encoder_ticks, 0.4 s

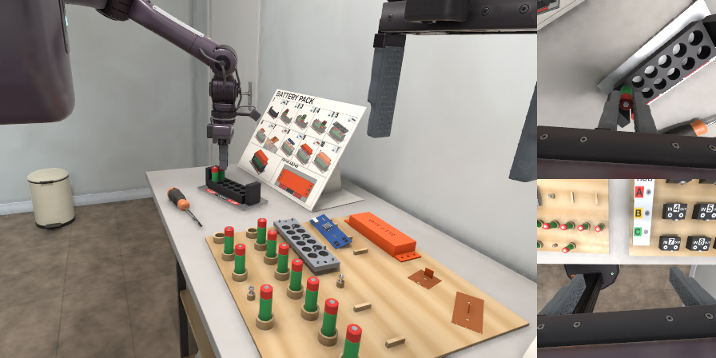R joints 1 127 6 125 -72 33 132, 363 -361 333, 0 0 -100, 0 -100 0, 110. L joints 94 53 -123 79 -61 8 -93, 511 384 77, 0 0 -100, -50 -87 0, 17. Torso joints 840. Base. Camera 118 -520 389, 49 81 -34, 86 -50 5
2056,3488,2115,3472,1234,2421,3554,110,3123,2655,646,2951,1353,2139,992,17,840,0,0,2048

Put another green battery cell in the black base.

2057,3488,2115,3472,1234,2422,3554,110,3123,2655,646,2951,1354,2138,992,32,840,0,0,2048
